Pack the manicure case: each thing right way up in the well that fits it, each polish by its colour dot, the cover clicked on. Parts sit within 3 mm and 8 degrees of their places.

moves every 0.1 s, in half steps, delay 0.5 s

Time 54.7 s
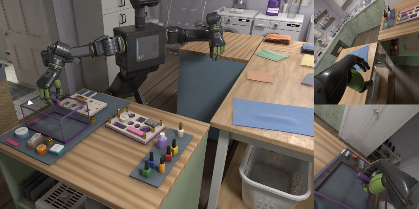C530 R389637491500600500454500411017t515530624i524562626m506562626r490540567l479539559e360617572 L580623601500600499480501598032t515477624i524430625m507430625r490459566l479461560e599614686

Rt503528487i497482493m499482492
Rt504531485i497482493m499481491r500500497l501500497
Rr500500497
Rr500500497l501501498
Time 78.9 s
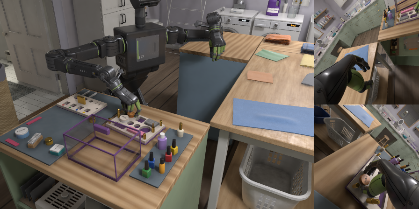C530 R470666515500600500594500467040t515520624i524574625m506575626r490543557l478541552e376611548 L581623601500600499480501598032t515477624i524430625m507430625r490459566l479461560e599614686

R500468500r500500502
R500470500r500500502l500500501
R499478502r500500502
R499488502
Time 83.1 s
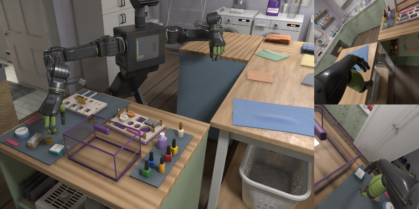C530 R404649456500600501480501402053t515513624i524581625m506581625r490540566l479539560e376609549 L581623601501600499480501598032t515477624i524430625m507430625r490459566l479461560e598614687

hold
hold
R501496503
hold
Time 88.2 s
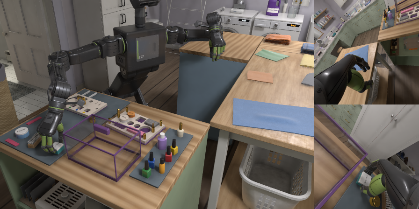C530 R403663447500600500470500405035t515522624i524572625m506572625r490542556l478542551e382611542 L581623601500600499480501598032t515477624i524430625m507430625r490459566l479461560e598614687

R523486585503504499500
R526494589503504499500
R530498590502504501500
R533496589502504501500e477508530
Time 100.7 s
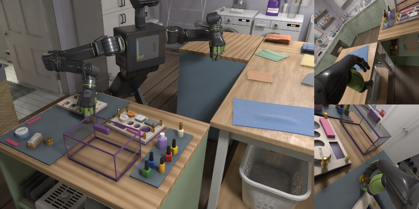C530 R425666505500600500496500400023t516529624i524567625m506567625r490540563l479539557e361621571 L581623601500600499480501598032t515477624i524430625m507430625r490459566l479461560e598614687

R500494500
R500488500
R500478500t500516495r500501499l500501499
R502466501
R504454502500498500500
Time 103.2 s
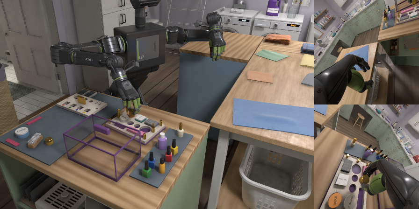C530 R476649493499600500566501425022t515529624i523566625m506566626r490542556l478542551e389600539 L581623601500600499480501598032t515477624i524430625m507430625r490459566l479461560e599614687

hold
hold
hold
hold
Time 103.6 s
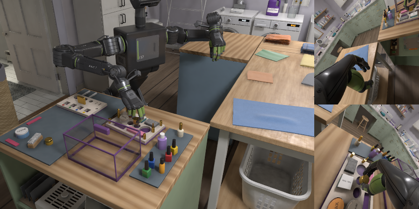C530 R479660493500600500570500428022t515529624i523566625m506566626r490542556l478542551e391602537 L581623601500600499480501598032t515477624i524430625m507430625r490459566l479461560e598614687

hold
hold
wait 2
R498498504
hold
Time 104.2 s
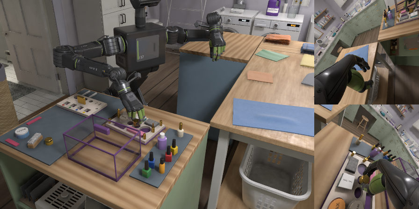C530 R479661493500600500570500428022t515529624i523566625m506566626r490542556l478542551e391603537 L581623601500600499480501598032t515477624i524430625m507430625r490459566l479461560e599614687

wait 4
R501500503
R503502503
R503502503
R502504501
R500504500
R497504501
R497504501
R499504502
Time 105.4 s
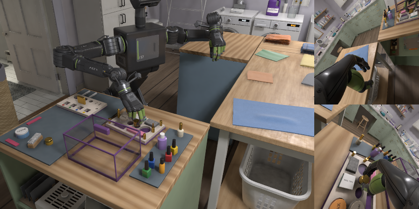C530 R479662493500600500570500428022t515529624i523566625m506566626r490542556l478542551e391603537 L581623601500600499480501598032t515477624i524430625m507430625r490459566l479461560e599614687

R499504502
R499504502
R499504502
R499502502
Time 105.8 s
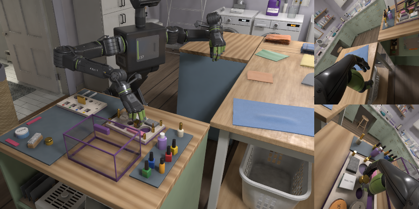C530 R479663493500600500570500428022t515529624i523566625m506566626r490542556l478542551e391603536 L581623601500600499480501598032t515477624i524430625m507430625r490459566l479461560e599614687

hold
hold
hold
hold
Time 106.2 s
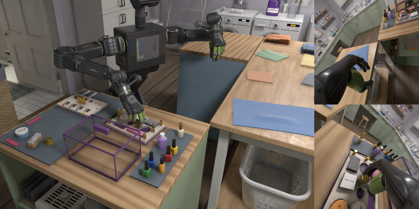C530 R480665493500600500570500428022t515529624i523566625m506566626r490542556l478542551e392603536 L581623601500600499480501598032t515477624i524430625m507430625r490459566l479461560e599614687

Rt501508498i500496499m500495498
Rt499500500i500499500m500499500
Rt500498500i500502500m500502500
Rt500496500i500505500m500505500
Rt500495500i500506500m500506500r500499502l500499501
Rr500497503l501497503
Ri500502500m500502500r500499506l500498504
Rr500499504l501498506
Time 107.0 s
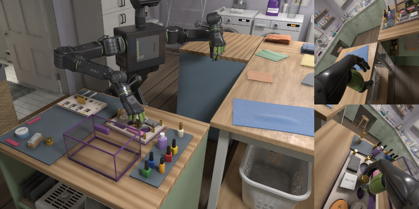C530 R480665493500600500570500428024t515527624i524566625m506566626r490542556l478542551e392603536 L581623601500600499480501598032t515477624i524430625m507430625r490459566l479461560e599614687

R499494502r500500503
R499488502m500499500r500500502l500500504
R498478504r500500502l500500502
R498468504r500500502
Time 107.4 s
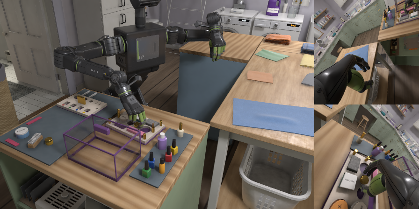C530 R480665493500600500570500428035t514522624i524572625m506572626r490541558l478541552e392603536 L581623601500600499480501598032t515477624i524430625m507430625r490459566l479461560e599614687

R497466501r500500502
R497474501r500500502l500500501
R500482500e502488501
hold
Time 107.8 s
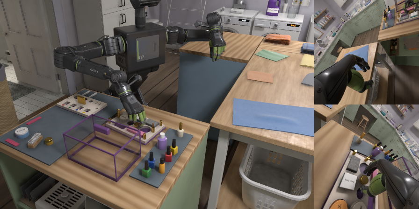C530 R480664493500600500570500428036t514522624i524572625m506572626r490540563l479539558e392603536 L581623601500600499480501598032t515477624i524430625m507430625r490459566l479461560e599614687

R499496502
hold
hold
R499490502
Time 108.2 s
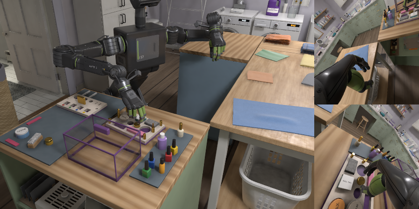C530 R479658493500600500570500428035t514521624i524572625m506572626r490540565l479539559e391602537 L581623601500600499480501598032t515477624i524430625m507430625r490459566l479461560e599614687

R499480502
R497468503
R492460503500504500500
R479460504500512500500
R463466506500520500500m500501500
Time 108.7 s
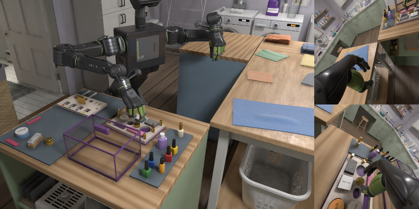C530 R479657493500600500570500428035t514521624i524572625m506572626r490540566l479539560e391601537 L581623601500600499480501598032t515477624i524430625m507430625r490459566l479461560e599614686

R449480507500528500500
R443492507500532500500t501499500i500501500
R441496508500534500500
R441496508499534502500m500501500
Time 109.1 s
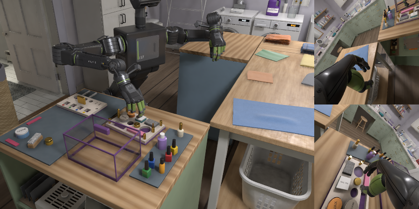C530 R478650493500600500568500427035t514521624i524572625m506572626r490540566l479539560e390600538 L581623601500600499480501598032t515477624i524430625m507430625r490459566l479461560e599614686

R441498508499534502500
R441498508502534501500t500499500
R438500509502536501500
R440500510500534500500i500501500
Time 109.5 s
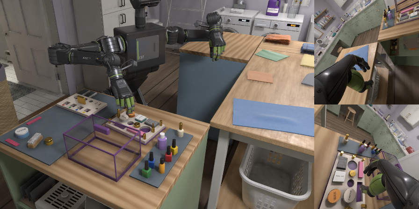C530 R467647494500600500550499414037t515521625i524573625m506573626r490540566l479539560e384602542 L581623601500600499480501598032t515477624i524430625m507430625r490459566l479461560e599614687

R438500509500534500500
R438498509499534502500m500501500
R440498510501534503500
R439498507502534501500t500499500i500501500
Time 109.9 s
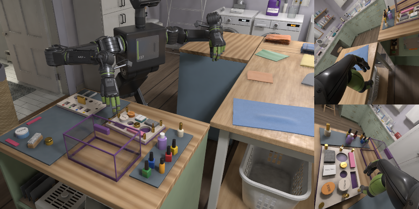C530 R454647496500600500526500403038t515520625i524573625m506573626r490540566l479539560e377606548 L581623601500600499480501598032t515477624i524430625m507430625r490459566l479461560e599614686

R439500505500534500500
R440500504499534502500
R442498500499536502500
R444498494502536501500
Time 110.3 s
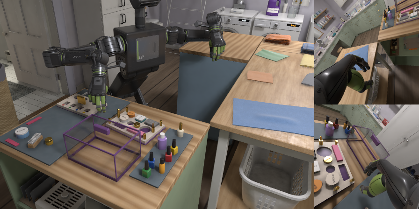C530 R440647498500600499500499400039t515520625i524574625m506574626r490540566l479539560e371611554 L581623601500600499480501598032t515477624i524430625m507430625r490459566l479461560e599614686

R447500491502534501500
R449500488499534502500t500499500m500501500
R451500482499534502500
R455498479500534500500
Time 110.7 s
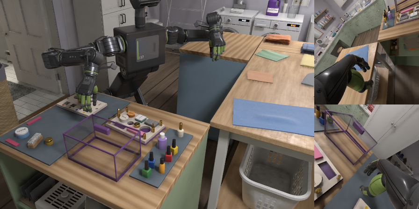C530 R426647498500600499473499404040t515519624i524575625m506574626r490540566l479539560e368614559 L581623601500600499480501598032t515477624i524430625m507430625r490459566l479461560e599614686

R457500474500534500500
R459500468499534502500
R461500464499534502500
R459498464500534500500
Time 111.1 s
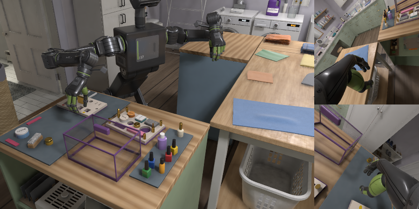C530 R415648496500600500449500414041t515519624i524575625m506575626r490540566l479539560e366615561 L581623601500600499480501598032t515477624i524430625m507430625r490459566l479461560e599614686

R461498463500534500500
R461498463499536502500
R461500463499534502500
R461500463500534500500
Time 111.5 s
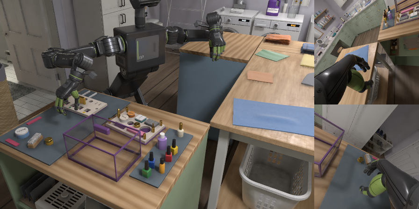C530 R405648489500600500428500431042t515518624i524575625m506575626r490540566l479539560e368613559 L581623601500600499480501598032t515477624i524430625m507430625r490459566l479461560e599614686

R461500463498534499500e527478472
R462498461497534501500e529474471 Le502500501
R462498461499534502500e537474468
R462498461499534502500
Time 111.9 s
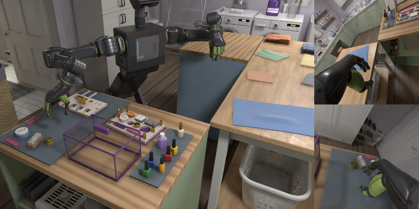C530 R396648481500600500412500452042t515518624i524575625m506575626r490540566l479539560e371610553 L581623601500600499480501598032t515477624i524430625m507430625r490459566l479461560e599614686

R461498463497534501500
R462502465498534499500
R466508467500530500500
R469516470499526502500
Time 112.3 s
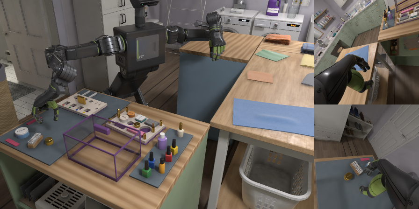C530 R387649471500600500403500477042t515518624i524575625m506575626r490540566l479539560e377606547 L580623601501600499480501598032t515477624i524430625m507430625r490459566l479461560e598614687

R479524478499516502500
R489530485497508501500
R495524491
R495516496
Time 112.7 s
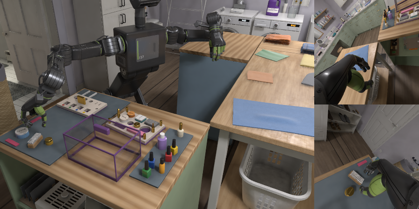C530 R379650463501600500400501503042t515518624i524575625m506575626r490540566l479539560e388602539 L581623601501600499480501598032t515477624i524430625m507430625r490459566l479461560e599615686

R497506501500500500500
hold
hold
hold
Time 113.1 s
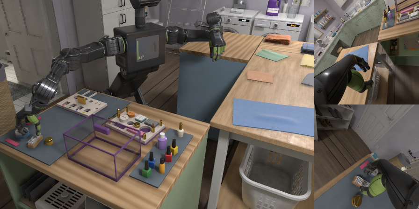C530 R375656458500600500401500514042t515518624i524575625m506575626r490540566l479539560e400604532 L581623601500600499480501598032t515477624i524430625m507430625r490459566l479461560e599615686

hold
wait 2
R501496503
hold
hold
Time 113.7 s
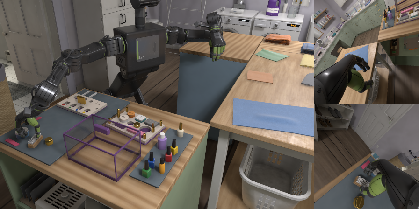C530 R375658457500600500401500514042t515518624i524575625m506575626r490540566l479539560e401605531 L581623601500600499480501598032t515477624i524430625m507430625r490459566l479461560e599615686

hold
R500502504
R500506504
R498512504
R497516503
R497520503500502500500
R498522504
R501522503
R501518503
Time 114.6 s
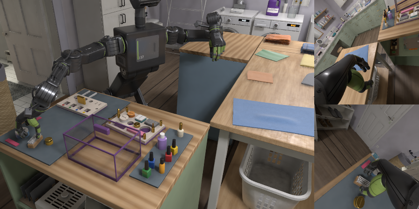C530 R375659458500600500401500514042t515518624i524575625m506575626r490540566l479539560e401606531 L581623601500600499480501598032t515477624i524430625m507430625r490459566l479461560e599615686

R501512503
R501508503
hold
hold
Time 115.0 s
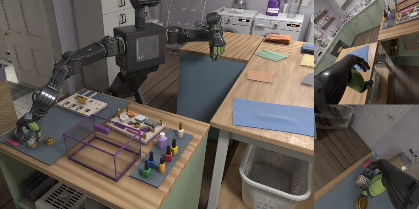C530 R374664458500600500401500514042t515518624i524575625m506575626r490540566l479539560e402608531 L581623601500600499480501598032t515477624i524430625m507430625r490459566l479461560e599615686

Rt500506500i500494500m500493499
Rt500513500i500488500m500487499
Ri500488500
Rt500506499i499498499m500498499l500500499
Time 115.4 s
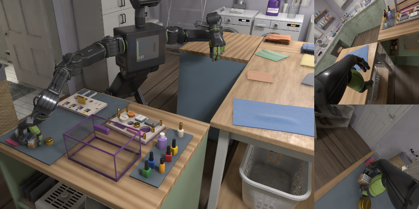C530 R374667458500600500401500514042t515518624i524575625m506575626r490540566l479539560e402610531 L581623601500600499480501598032t515477624i524430625m507430625r490459566l479461560e599615686

Rt501512496i499496498m500496498r500500498l500500498
Rt502521493i498492497m500492496r500500497l501500497
Rt502521493i499490497m499490496
Ri499488497m499488496r500500497l501501497
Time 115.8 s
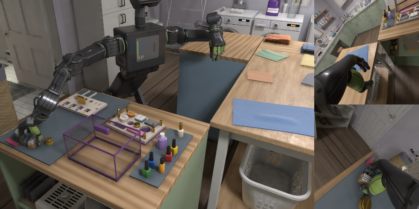C530 R374668458500600500401500514026t515526625i524567626m506567625r490540566l479539560e402610531 L581623601500600499480501598032t515477624i524430625m507430625r490459566l479461560e599615686

Rr500500497
Rl500500498
Rr500500497l500500498
hold
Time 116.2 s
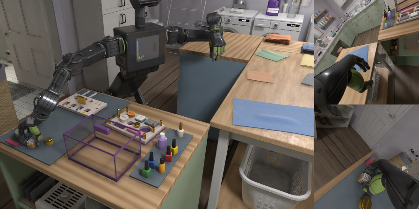C530 R374668458500600500401500514023t515529624i523567625m507567625r490540564l479539558e402610531 L581623601500600499480501598032t515477624i524430625m507430625r490459566l479461560e599615686

Rt502521493i498490497r500501497l500501498
R501496503
R501488503
R500480504r499501499l500501498
R502468505
R504456506
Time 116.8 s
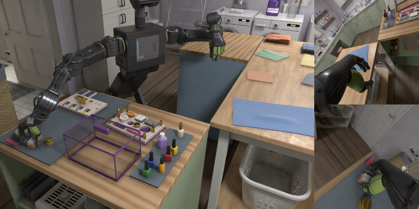C530 R374668458500600500401500514023t515528624i524566625m506566625r491540559l479540554e402610531 L581623601500600499480501598032t515477624i524430625m507430625r490459566l479461560e599615686

R507446514500494500500t501521493r500501499e472466515
R512442522500490500500e454466527
R524456536500482500500
R537474548500474500500
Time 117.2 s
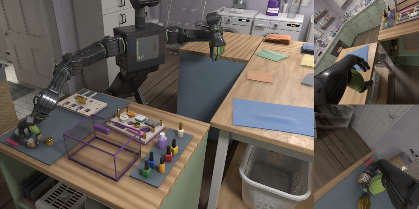C530 R374666458500600500401500514023t515528624i523566625m506566625r490541557l479541552e401609531 L581623601500600499480501598032t515477624i524430625m507430625r490459566l479461560e599615686

R543486554500470500500
R546490556501466498500
R547492558501466498500
R548492561500466500500
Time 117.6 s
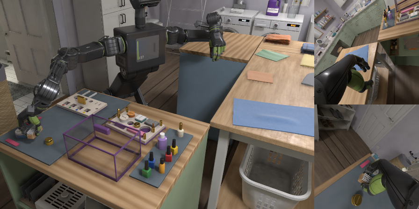C530 R376655460500600500401500510023t515528624i523566625m506566625r490542556l478541551e395603534 L581623601500600499480501598032t515477624i524430625m507430625r490459566l479461560e599615686

R548494561502464501500
R546496562503464499500
R547496560503466499500
R547492558501466498500
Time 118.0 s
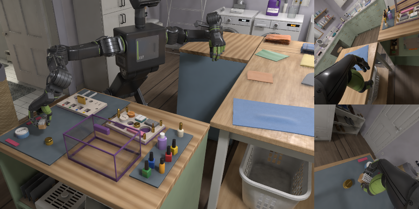C530 R385652471500600499401500488023t515528624i523566625m506566625r490542556l478541551e380605545 L580623601500600499480501598032t515477624i524430625m507430625r490459566l479461560e599615686

R553492554503464499500
R562492549502464501500
R575494539502466501500
R586494529501470498500
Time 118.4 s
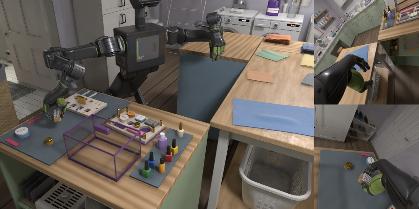C530 R395651484499600499407499462023t515528624i523566625m506566625r490542556l478541551e371611553 L581623601500600499480501598032t515477624i524430625m507430625r490459566l479461560e599615686

R593496515501476498500
R595496505503480499500
R596496494502484501500e553454444
R593498484500488500500e561450445
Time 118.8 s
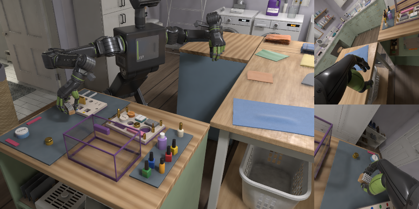C530 R407649496499600499421499439023t515528624i523566625m506566625r490542556l478541551e368614558 L580623601500600499480501598032t515477624i524430625m507430625r490459566l479461560e599615686

R592498482499490497500
R586498481501492498500
R586498479500492500500i500490497r500501500
R582502480500492500500
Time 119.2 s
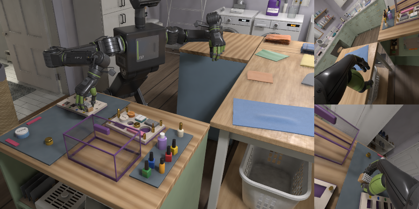C530 R427649500500600500434500425023t515528624i523566625m506566625r490542556l478541551e374609550 L581623601500600499480501598032t515477624i524430625m507430625r490459566l479461560e599615686

R565518484t501520493
R541542491499496497500
R517550496
R503544499
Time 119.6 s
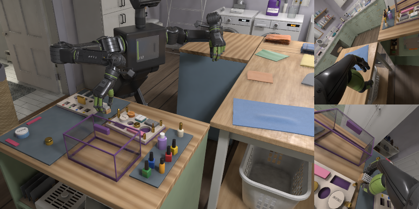C530 R447649496500600500441500420023t515528624i523566625m506566625r490542556l478541551e389599539 L581623601500600499480501598032t515477624i524430625m507430625r490459566l479461560e599615686

R500532500
R499522502
R499510502
R499502502
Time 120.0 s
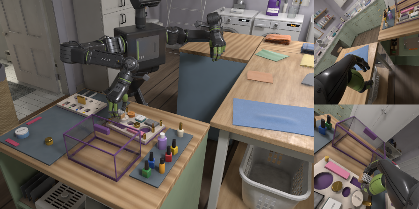C530 R462654492500600501444500417023t514528624i524566625m506566625r490543556l478541551e402597532 L581623601500600499480501598032t515477624i524430625m507430625r490459566l479461560e599615686

hold
hold
hold
hold
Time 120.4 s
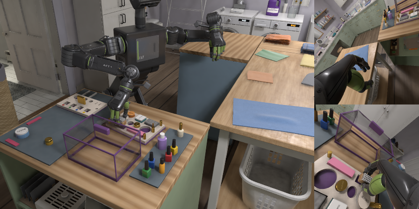C530 R462662491500600500444500417023t514528624i524565625m506566625r490543556l478541551e403599531 L581623601500600499480501598032t515477624i524430625m507430625r490459566l479461560e599615686

hold
R497498501
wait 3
R500500500
hold
R500500500t502520494m500488495
R500502500
R500504500
R499502502
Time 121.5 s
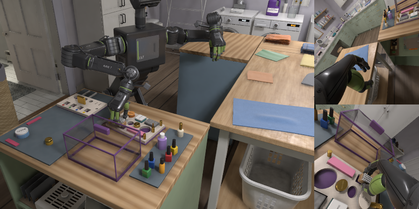C530 R462663491500600500444500417023t514528624i524565625m506566625r490543556l478541551e403600531 L581623601500600499480501598032t515477624i524430625m507430625r490459566l479461560e599615686

R499502502
R499504502
R499504502
R499502502e505494498
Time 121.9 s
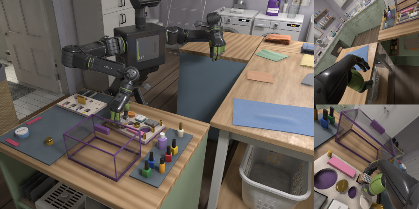C530 R462664491500600500444500417023t514528624i524565625m507566625r490543556l478541551e403600531 L581623601500600499480501598032t515477624i524430625m507430625r490459566l479461560e599615686

R499504502t503521494
R499504502
R497504501
R500496500 L499496502
